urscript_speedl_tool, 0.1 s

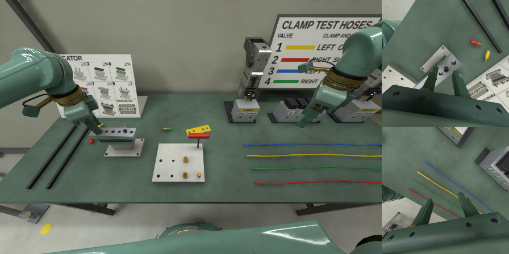R 371 300 288, 1 100 0, 65 0 76, 61. L -334 348 288, 0 100 0, -53 0 85, 35. Base. Camera 501, 0 77 64, 100 0 0

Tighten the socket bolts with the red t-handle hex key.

speedl(in_tool([0.000, 0.000, 0.000, 0.00, 0.00, 0.00]), a=5) # right
rq_move(114) # right
speedl(in_tool([-0.151, -0.126, -0.026, -0.01, -0.02, -1.44]), a=5) # left
rq_move(162) # left
set_base([0.000, 0.000, 0.00])
